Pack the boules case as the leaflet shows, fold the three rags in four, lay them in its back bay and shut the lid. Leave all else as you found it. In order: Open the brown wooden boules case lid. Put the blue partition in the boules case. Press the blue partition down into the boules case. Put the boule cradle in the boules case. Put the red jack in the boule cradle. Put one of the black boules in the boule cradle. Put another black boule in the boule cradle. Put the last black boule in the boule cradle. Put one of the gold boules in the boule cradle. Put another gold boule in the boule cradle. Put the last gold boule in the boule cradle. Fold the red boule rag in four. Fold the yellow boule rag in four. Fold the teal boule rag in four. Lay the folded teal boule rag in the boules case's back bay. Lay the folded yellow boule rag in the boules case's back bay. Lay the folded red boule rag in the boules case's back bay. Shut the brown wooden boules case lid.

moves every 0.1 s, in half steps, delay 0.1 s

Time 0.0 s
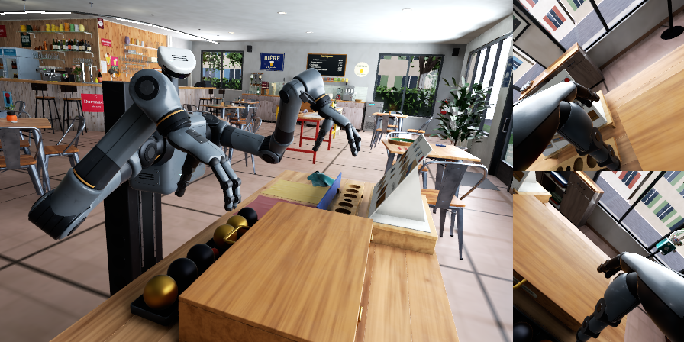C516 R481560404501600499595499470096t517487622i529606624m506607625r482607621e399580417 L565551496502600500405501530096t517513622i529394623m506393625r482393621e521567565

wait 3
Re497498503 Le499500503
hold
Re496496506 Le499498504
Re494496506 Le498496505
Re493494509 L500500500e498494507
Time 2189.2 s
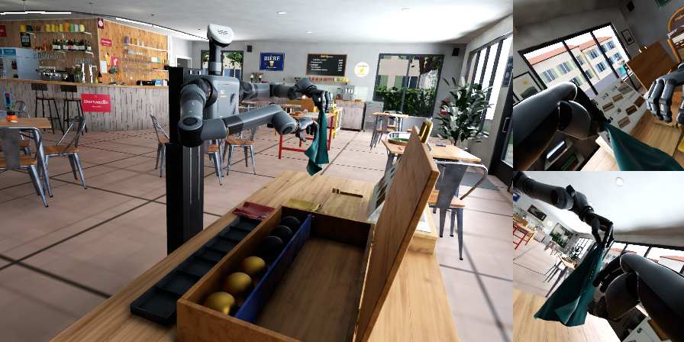C516 R561557611543571555553430548027t517525624i525569625m506569625r485569621e446551543 L582531641520583448452555568000t514457623i524450625m506450626r487452621e525514766

R497498499502502499500
R497498497504506501500i500501500m500501500
R495500493507512502500t500498500i500502500m500502500r500502500
R494502489512516504500t500499500i500501500m500501500r500501500 L500498500
R493504488515516507500t500497500i500503500m500503500r500503500
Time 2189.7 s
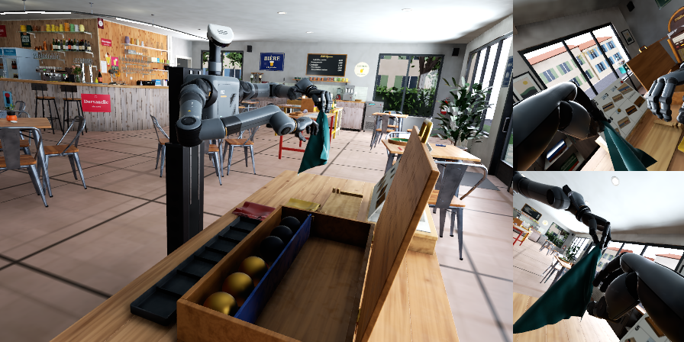C516 R561557609546569556557429541029t517524624i526570625m506570625r485570621e442550542 L582531641520583448452555568000t514457623i524450625m506450626r487452621e525514766

R495508485516518509500t500499500i500501500m500501500r500501500
R495508485516520509500t500496500i500503500m500503500r500503500
R494506483515520507500t500499500i500501500m500501500r500501500e478478491
R493506486515518507500t500496500i500504500m500504500r500504500
R492506490517516507500t500499500i500501500m500501500r500501500
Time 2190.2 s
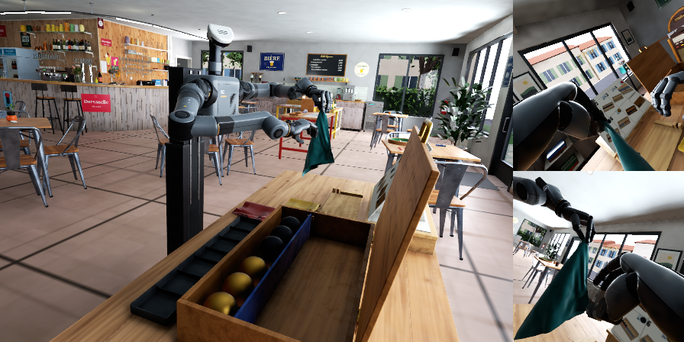C516 R559559605551565557568429520035t516521624i526573625m506573625r485573621e436546540 L582531641520583448452555568000t514457623i524450625m506450626r487452621e525514766

R493508492518518508500t500496500i500504500m500504500r500504500
R495510487516518509500
R497514486517516511500r500502500
R500514489520510514500
R501518491521508516500
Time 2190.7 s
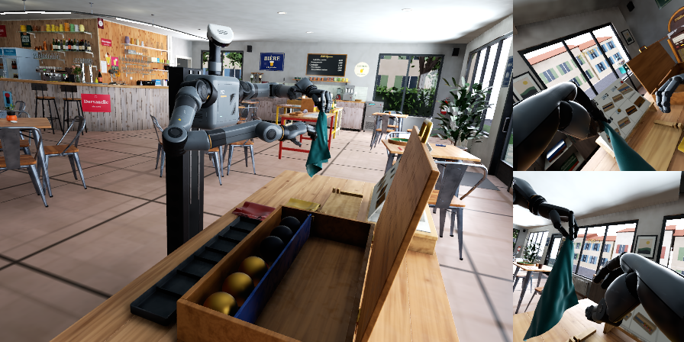C516 R558561602553560560575434498043t516517624i526577625m506577625r485577621e429564551 L582531641520583448452555568000t514457623i524450625m506450626r487452621e525514766

R499518492519508517500t500499500
R498520494518508515500
R500520494520506514500
R500522494521506516500
R500520494521508516500
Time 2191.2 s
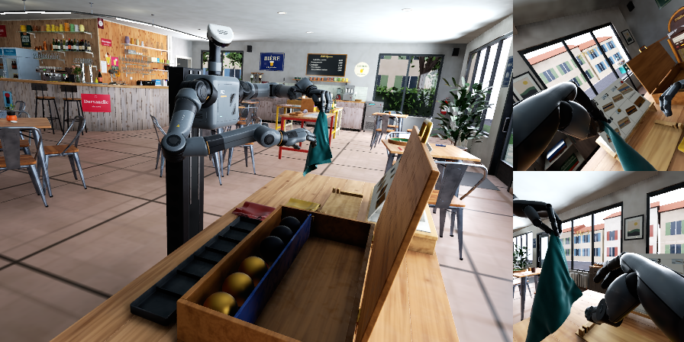C516 R558566600549555567583448482044t516517624i526577625m506577625r485577621e427569556 L582531641520583448452555568000t514457623i524450625m506450626r487452621e525514766

R500518494518508515500
R500518494518506515500r500501500
R498518494518506515500
R498518494521508516500
R500518494521508516500
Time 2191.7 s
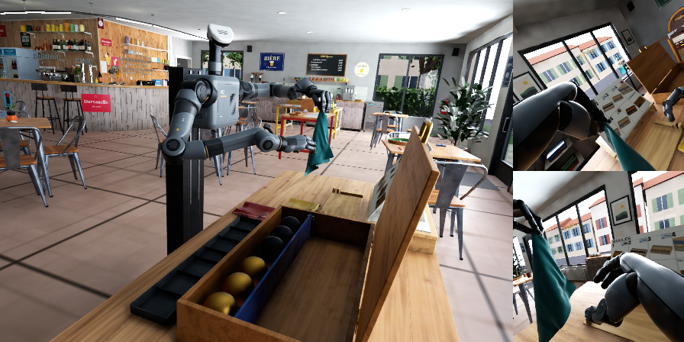C516 R557572599546550574588465469044t516516624i526577625m506577625r485578621e426574562 L582531641520583448452555568000t514457623i524450625m506450626r487452621e525514766

R500518494519508517500
R501518496519508517500
R501520496521506516500t501499500i500501500m500501500
R500520494520506514500
R498518494518506515500t500499500
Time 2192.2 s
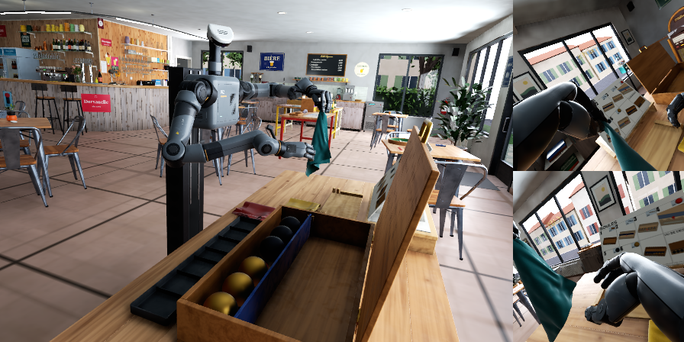C516 R557577598544542579589485458045t517516624i526578625m506578625r485578621e425577566 L582531641520583448452555568000t514457623i524450625m506450626r487452621e525514766

R498516494516506514500
R498514494512506510500
R499510496509504507500
R501508497506502506500
hold
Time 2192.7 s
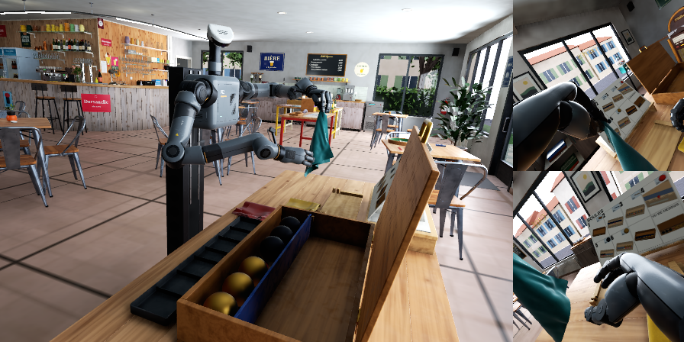C516 R557580596544536582588499453046t517516624i526578625m506578625r485578621e425579569 L582531641520583448452555568000t514457623i524450625m506450626r487452621e525514766

hold
R498500501500500500500
hold
hold
hold
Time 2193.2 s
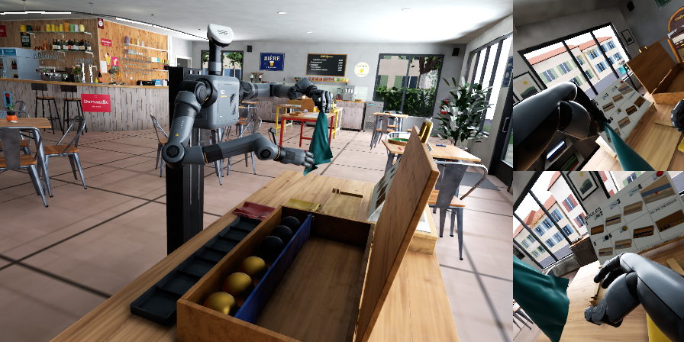C516 R557581596544536582588501452046t517516624i526578625m506578625r485578621e425579569 L582531641520583448452555568000t514457623i524450625m506450626r487452621e525514766

hold
hold
hold
hold
hold
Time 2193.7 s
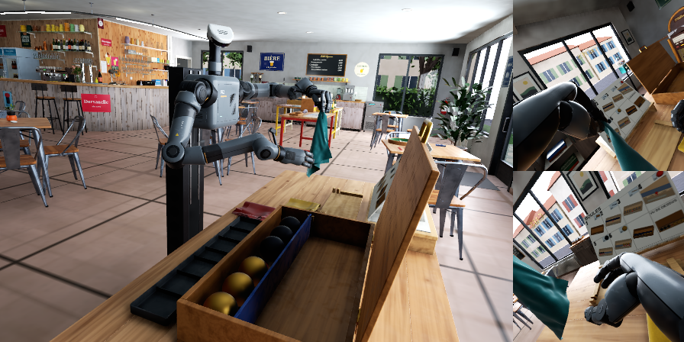C516 R557581596544536582588501452046t517516624i526578625m506578625r485578621e425579569 L582531641520583448452555568000t514457623i524450625m506450626r487452621e525514766

hold
hold
hold
hold
hold
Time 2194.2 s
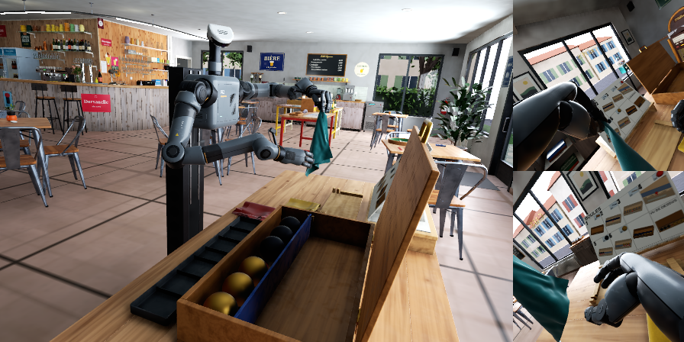C516 R557581596544536582588501452046t517516624i526578625m506578625r485578621e425579569 L582531641520583448452555568000t514457623i524450625m506450626r487452621e525514766

hold
hold
hold
hold
hold
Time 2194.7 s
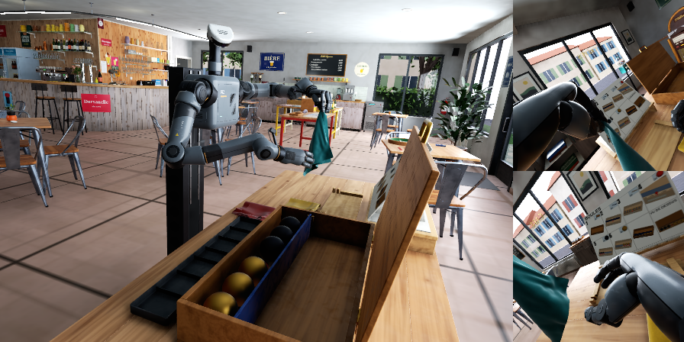C516 R557581596544536582588501452046t517516624i526578625m506578625r485578621e425579569 L582531641520583448452555568000t514457623i524450625m506450626r487452621e525514766

hold
hold
hold
hold
hold
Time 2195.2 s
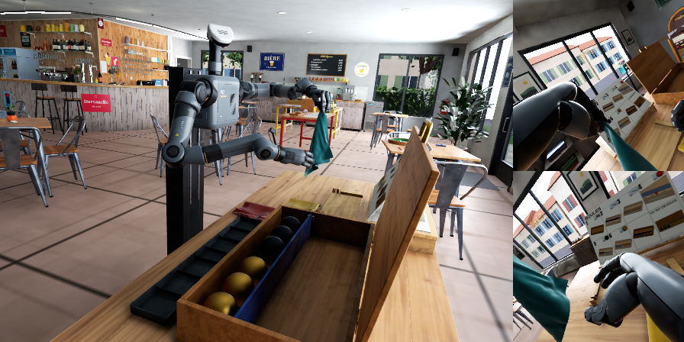C516 R557581596544536582588501452046t517516624i526578625m506578625r485578621e425579569 L582531641520583448452555568000t514457623i524450625m506450626r487452621e525514766

hold
hold
hold
hold
hold
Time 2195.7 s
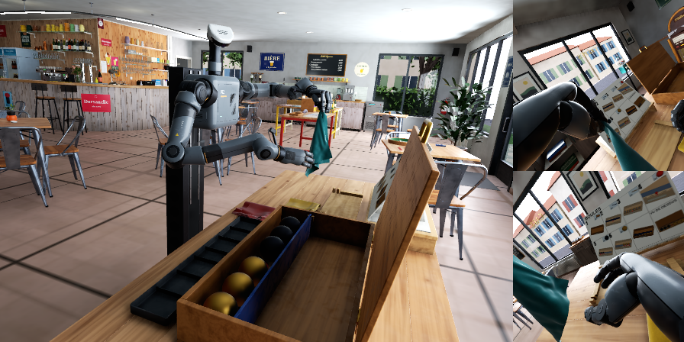C516 R557581596544536582588501452046t517516624i526578625m506578625r485578621e425579569 L582531641520583448452555568000t514457623i524450625m506450626r487452621e525514766

hold
hold
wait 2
R502498499500498500500 L498500501501504497500
R506496498500496500500 L496500501501508497500
R508496497498492501500 L496500501501514497500
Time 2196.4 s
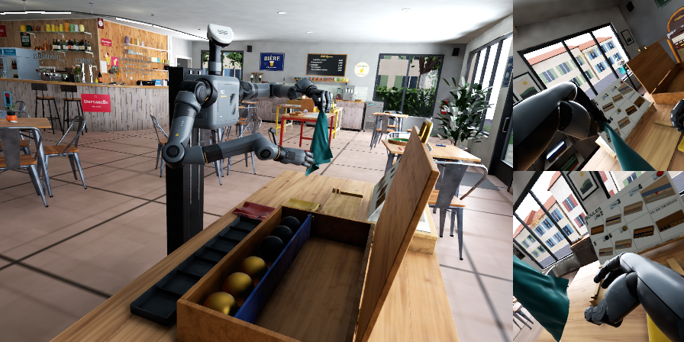C516 R557580596543536583588501453046t517516624i526578625m506578625r485578621e426578568 L581531641520583448454555570000t514457623i524450625m506449626r487452621e525513766

R509496497498488501500 L496502501501520497500
R511496496498488501500 L494500500501524497500
R514494497498486501500 L494500500501524497500
R514492497496486501500 L494498500501524497500
R514490497496486501500t500501500m500499500r500499500 L494498500501526496500
